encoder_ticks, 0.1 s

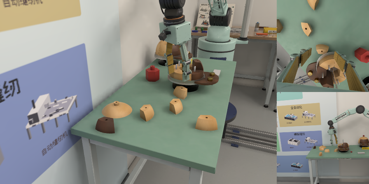R joints 23 52 65 4 72 29, 892 -343 127, -12 12 -99, -80 -59 2, 100. Torso joints 41. Base. Camera 1923 -396 512, -90 -12 -43, -12 99 -2
2310,2640,2787,2091,2866,2380,100,41,0,0,2048

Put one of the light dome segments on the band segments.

2319,2672,2777,2112,2854,2355,100,41,0,0,2048
